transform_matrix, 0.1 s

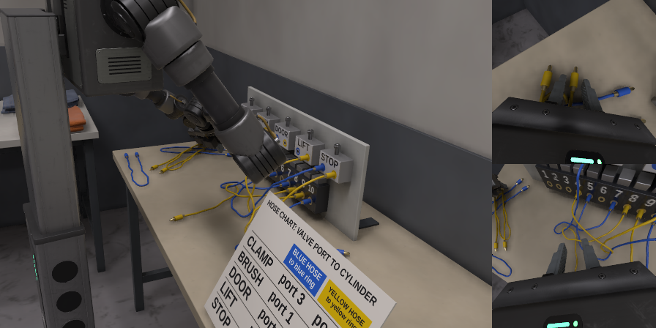R 400 20 195, 56 32 -76, 50 -87 0, 30. L 600 538 16, 53 36 -77, 56 -83 0, 30. Base. Camera -240 -1161 687, 48 80 -37, 86 -51 3
right matrix: 0.663 0.499 0.558 0.400 0.379 -0.867 0.325 0.020 0.645 -0.004 -0.764 0.195; gripper: 0.030
left matrix: 0.633 0.564 0.531 0.600 0.432 -0.826 0.362 0.538 0.642 0.000 -0.767 0.016; gripper: 0.030
base: 0.000 0.000 0.000

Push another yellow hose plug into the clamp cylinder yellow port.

right matrix: 0.663 0.499 0.558 0.400 0.379 -0.867 0.325 0.021 0.646 -0.004 -0.764 0.196
left matrix: 0.633 0.564 0.530 0.599 0.433 -0.826 0.362 0.538 0.642 0.000 -0.766 0.017
